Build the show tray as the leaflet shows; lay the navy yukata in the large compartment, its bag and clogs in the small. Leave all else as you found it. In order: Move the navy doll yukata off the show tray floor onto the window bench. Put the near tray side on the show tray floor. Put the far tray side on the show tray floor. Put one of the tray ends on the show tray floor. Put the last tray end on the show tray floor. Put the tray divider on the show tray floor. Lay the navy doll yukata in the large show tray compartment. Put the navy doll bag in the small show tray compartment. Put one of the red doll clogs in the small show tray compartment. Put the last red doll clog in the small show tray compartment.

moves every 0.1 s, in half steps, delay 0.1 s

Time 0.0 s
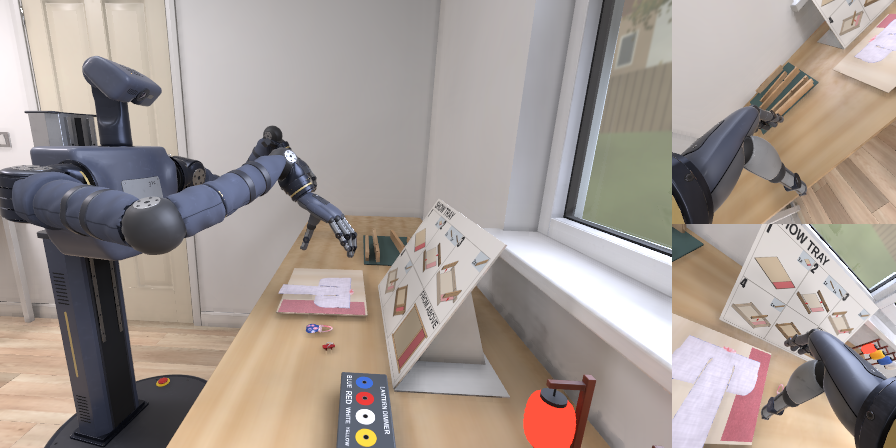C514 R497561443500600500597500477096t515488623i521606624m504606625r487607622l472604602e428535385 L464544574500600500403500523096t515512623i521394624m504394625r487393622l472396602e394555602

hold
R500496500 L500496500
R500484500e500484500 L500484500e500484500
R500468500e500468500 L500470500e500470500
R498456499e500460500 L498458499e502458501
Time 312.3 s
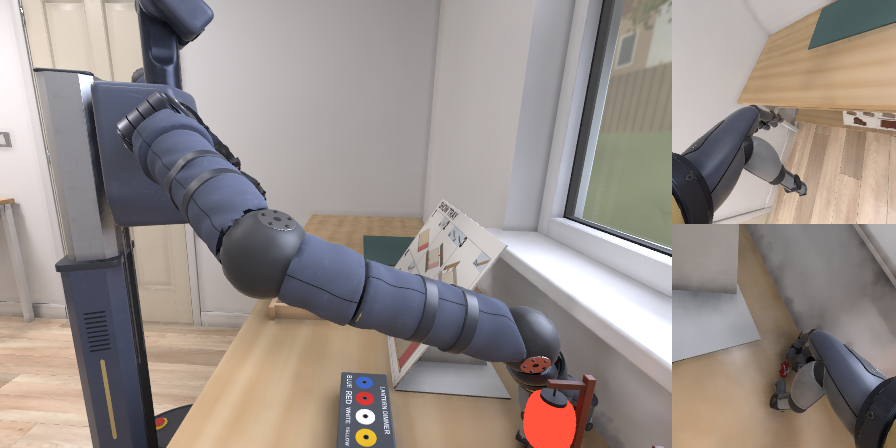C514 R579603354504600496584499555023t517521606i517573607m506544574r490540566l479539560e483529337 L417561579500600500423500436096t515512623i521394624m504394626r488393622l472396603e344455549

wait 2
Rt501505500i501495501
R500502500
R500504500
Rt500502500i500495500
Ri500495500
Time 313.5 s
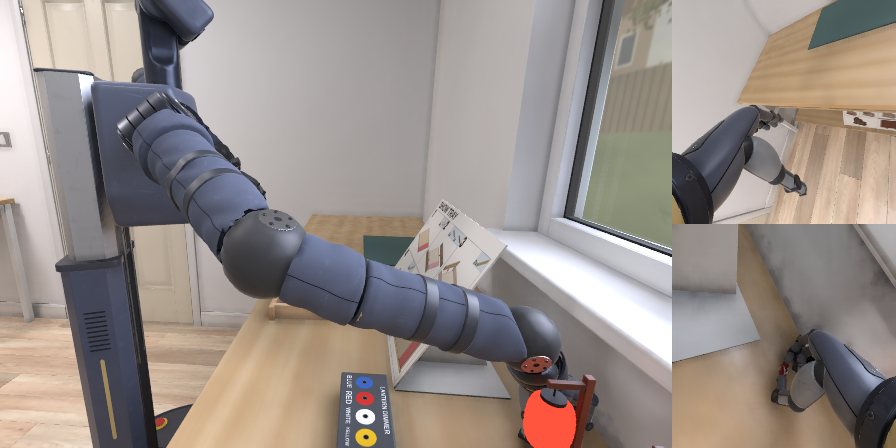C514 R579603354504600496584499555012t517527607i518564608m506544574r490540566l479539560e484529337 L417561579500600500423500436096t515512623i521394624m504394626r488393622l472396603e344455549

hold
R502502501t500503499i500496499m500500497r500500497l501501497
Rm500500497r500500497l500500498
Rm500500497l500500498
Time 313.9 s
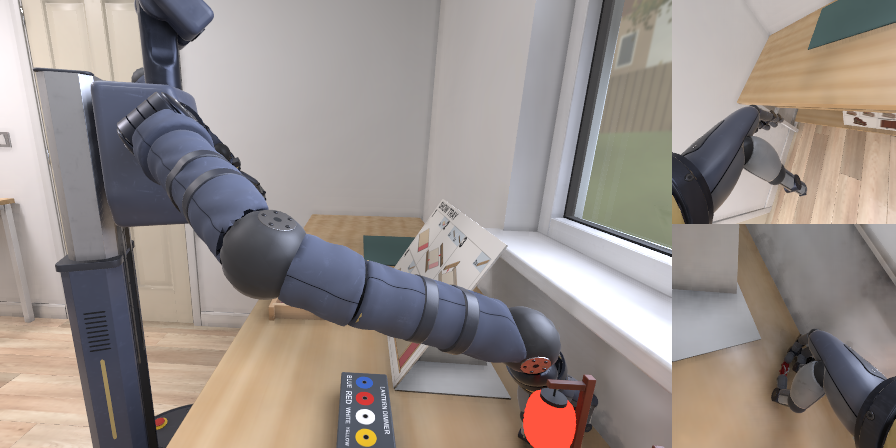C514 R579603354504600496584499555010t517528606i518564607m506544571r490540563l479539557e484529337 L417561579500600501423500436096t515512623i521394624m504394626r488393622l472396603e344455549

R500498500m500500497r500500497l500500498
R500496500
R500490500m500500497r500501498l500501498
R499484502
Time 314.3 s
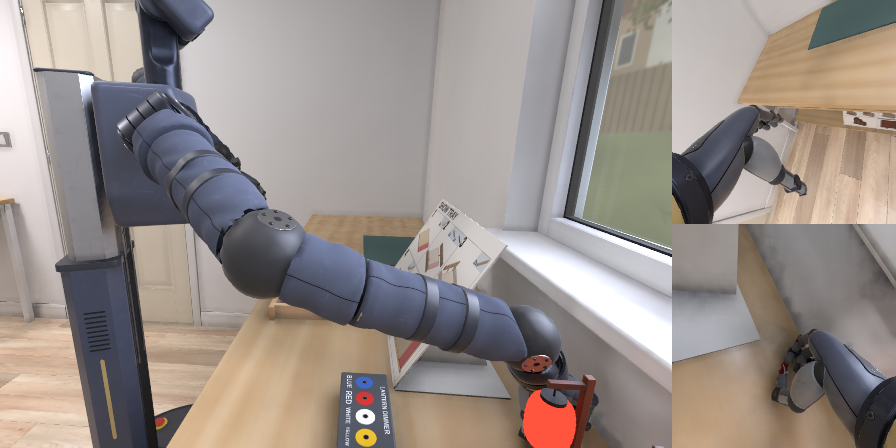C514 R579602354504600496584499555010t517529606i518564607m506544567r490540560l479540554e483529337 L417561579500600501423500436096t515512623i521394624m504394626r488393622l472396603e344455549

R500482500
R500480500m500501499r500501499l500501499
R500484500
hold
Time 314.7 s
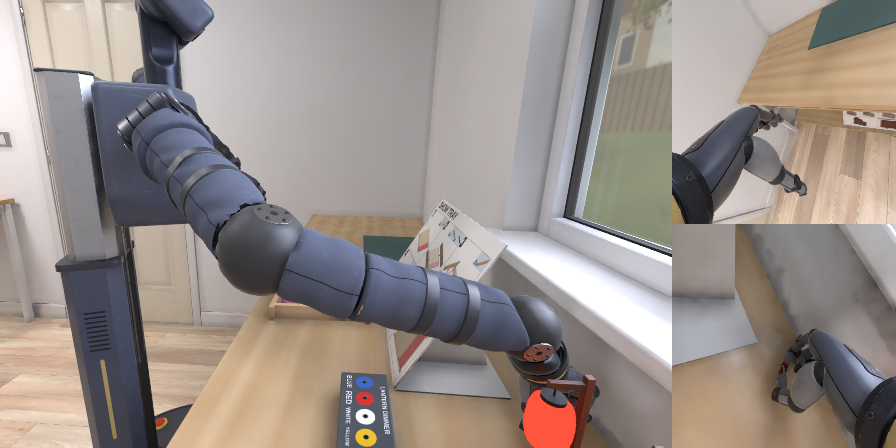C514 R579599354504600496584499555010t517529606i518563607m506544565r490541559l478541553e483527335 L417561579500600501423500436096t515512623i521394624m504394626r488393622l472396603e344455549

hold
hold
R494496500
R485490499
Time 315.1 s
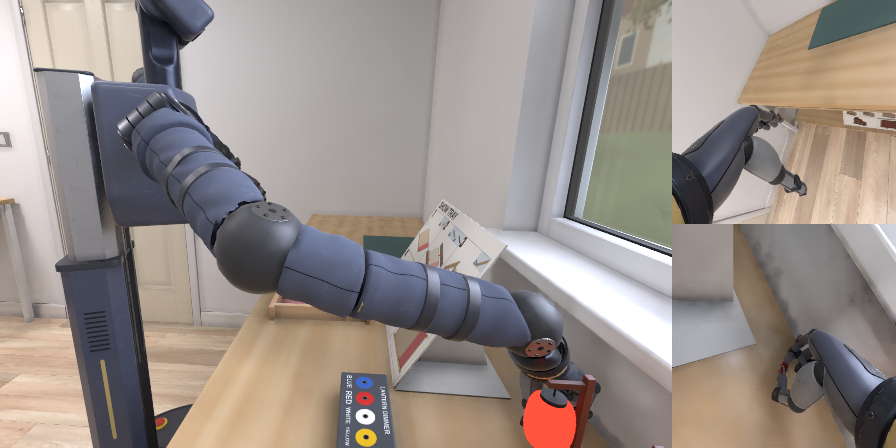C514 R579598354504600496584499555010t517529606i518563607m506545564r490542558l478541552e483527335 L417561579500600501423500436096t515512623i521394624m504394626r488393622l472396603e344455549

R475482497
R467478497
R456474497
R448472498
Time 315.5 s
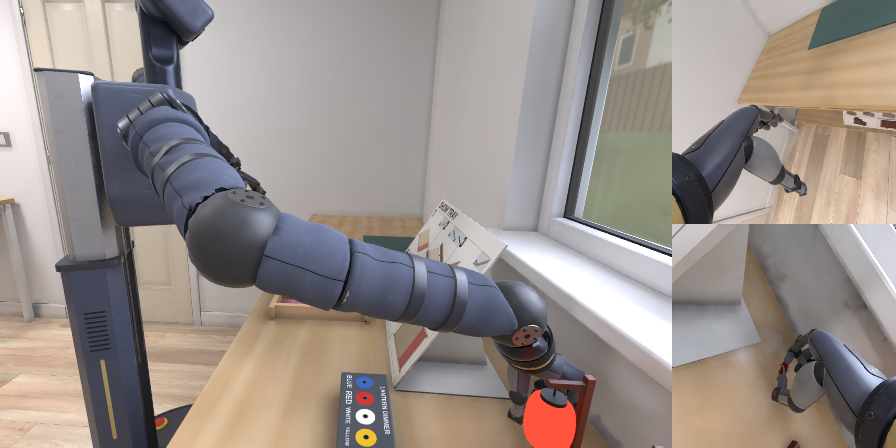C514 R573594354504600496584499555010t517529606i518563607m506545564r490542558l478541552e478523329 L417561579500600501423500436096t515512623i521394624m504394626r488393622l472396603e344455549

R443474499
R441476498 L498500499
R439480497
R439482497
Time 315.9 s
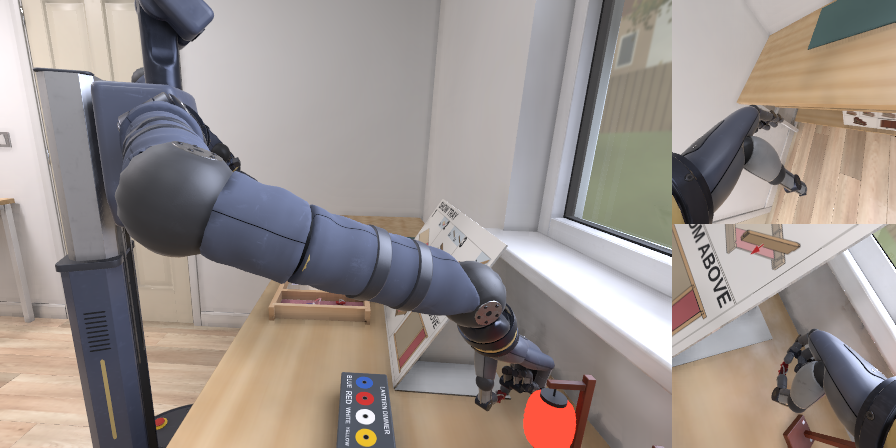C514 R560588353505600495584499555010t517529606i518563607m506545564r490542558l478541552e469512321 L417561579500600501423500436096t515512623i521394624m504394626r488393622l472396603e344455549

R441484498
R441484498
R441486500
R439486499
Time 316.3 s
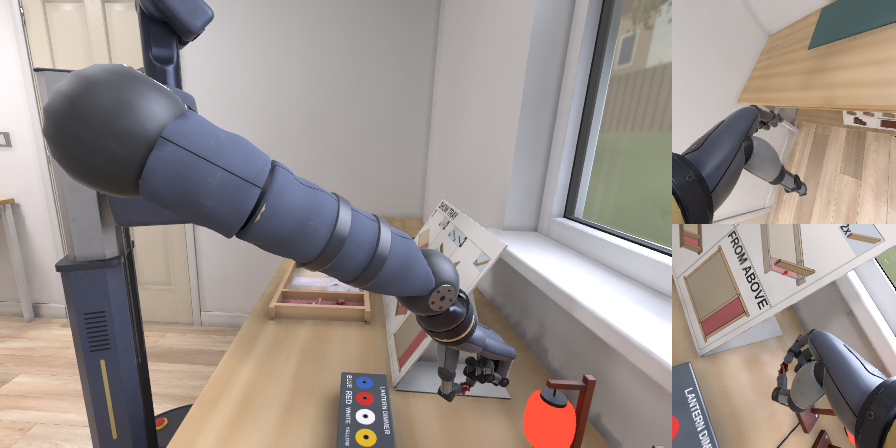C514 R547585353505600495584499555010t517529606i518563607m506545564r490542558l478541552e462499316 L417561579500600501423500436096t515512623i521394624m504394626r488393622l472396603e344455549

R440488502
R439490503501502503500
R442494507502506501500e478452501
R443496509500508500500
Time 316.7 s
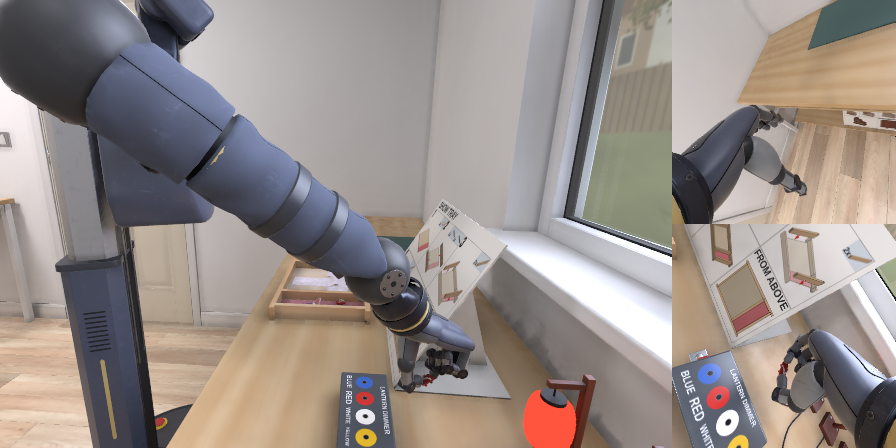C514 R533582353504600496585499553010t517529606i518563607m506545564r490542558l478541552e456486315 L417561579500600501423500436096t515512623i521394624m504394626r488393622l472396603e344455549

R445498512500508500500
R445500512502510501500
R444500514501510503500
R448500515499510502500
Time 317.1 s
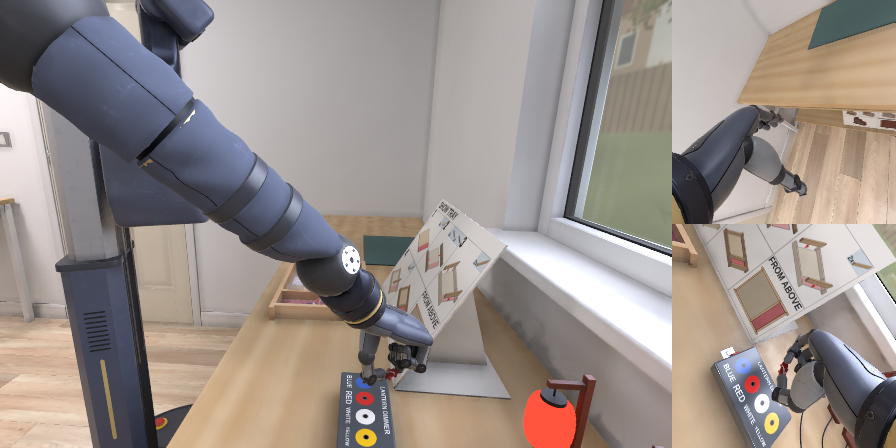C514 R521582356504600496588498548010t517529606i518563607m506545564r490542558l478541552e449481314 L417561579500600500423500436096t515512623i521394624m504394626r488393622l472396603e344455549

R456500527500510500500
R467500539500512500500
R477502547499512502500
R483504551499512502500
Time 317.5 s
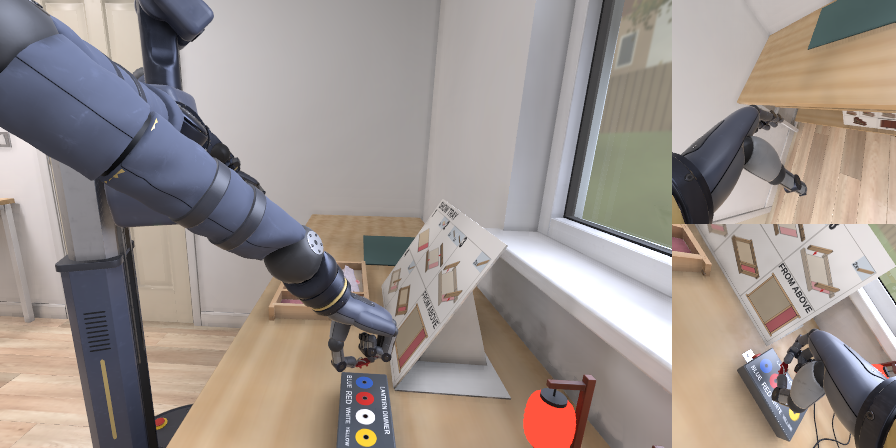C514 R512582362503600496592499540010t517529606i518563607m506545564r490542558l478541552e441484312 L416561579500600500423500436096t515512623i521394624m504394626r488393622l472396603e344455549

R483504551500512500500
R483504551500512500500
R482504551500512500500
R481504553500512500500
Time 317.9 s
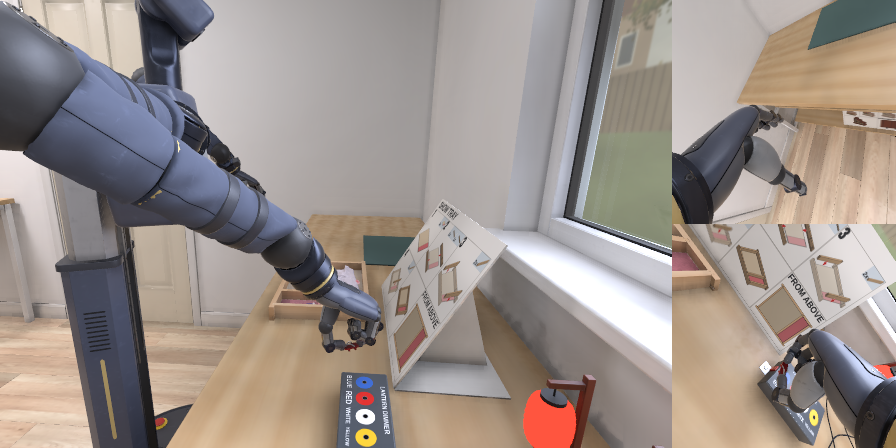C514 R509582374503600495595499531010t517529606i518563607m506545564r490542558l478541552e445490312 L417561579500600501423500436096t515512623i521394624m504394626r488393622l472396603e344455549

R485504552500512500500
R487504553500510500500
R489504553500510500500
R491504554500510500500
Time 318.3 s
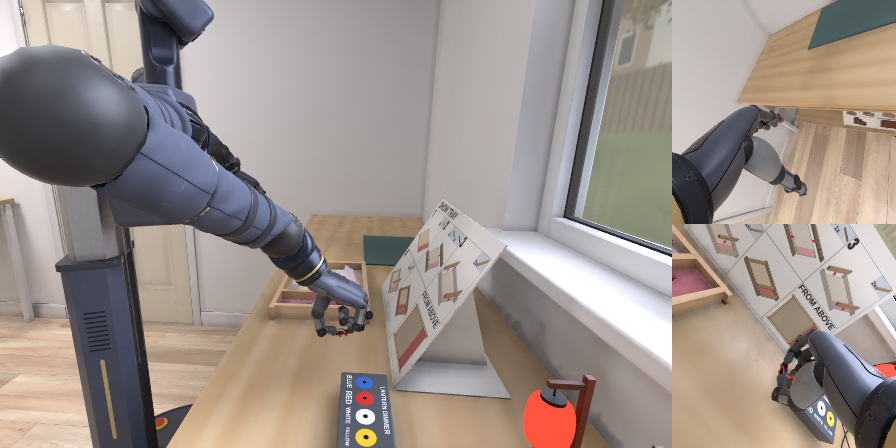C514 R505583385503600495597499523010t517529606i518563607m506545564r490542558l478541552e454497313 L417561579500600501423500436096t515512623i521394624m504394626r488393622l472396603e344455549

R495506556497508501500
R498506559497508501500
R502504560500508500500
R502504558500508500500e570536547
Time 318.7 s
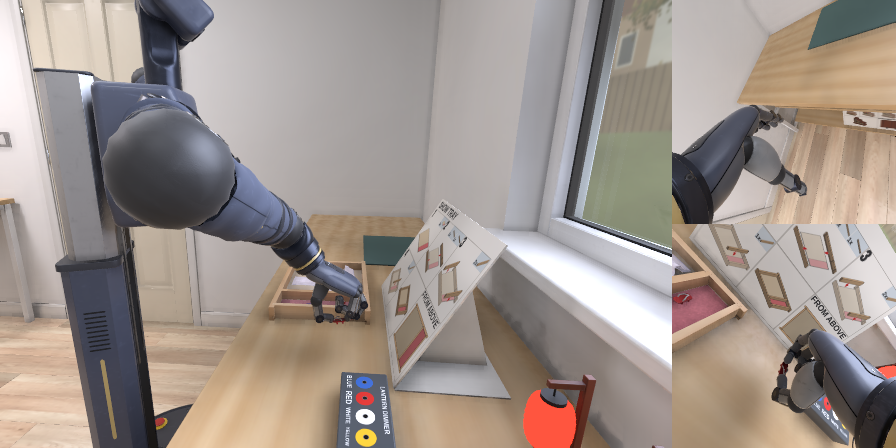C514 R504584398502600494599499516010t517529606i518563607m506545564r490542558l478541552e469506320 L417561579500600501423500436096t515512623i521394624m504394626r488393622l472396603e344455549

R502504558500508500500
R502504560500508500500
R500504559500508500500
R499504557500508500500
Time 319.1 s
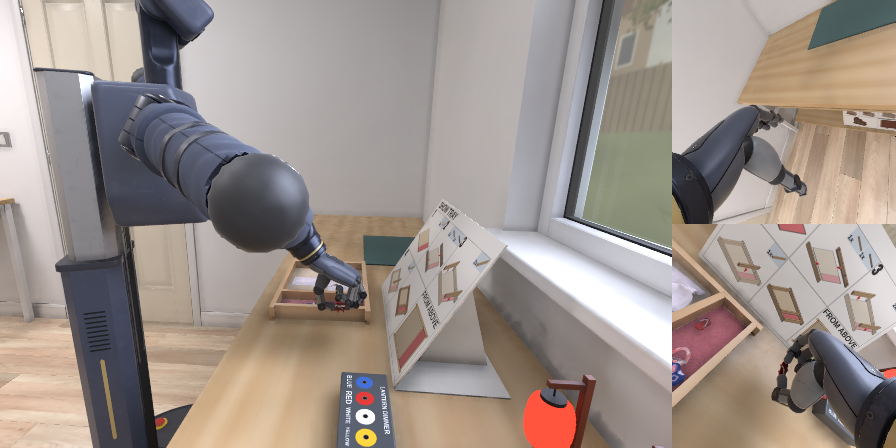C514 R505585411502600495599499510010t517529606i518563607m506545564r490542558l478541552e483514331 L417561579500600501423500436096t515512623i521394624m504394626r488393622l472396603e344455549

R499506557500508500500
R499506557500508500500
R498506559500508500500e541530570
R500506559500506500500
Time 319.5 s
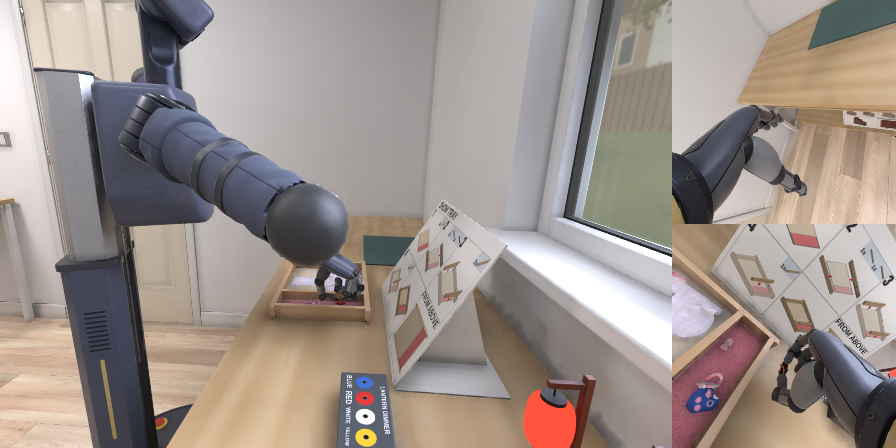C514 R505586423501600495600499504010t517529606i518563607m506545564r490542558l478541552e494523345 L417561579500600501423500436096t515512623i521394624m504394626r488393622l472396603e344455549

R502506560500506500500
R500506558500508500500
R501508551500508500500
R500510540e516516550
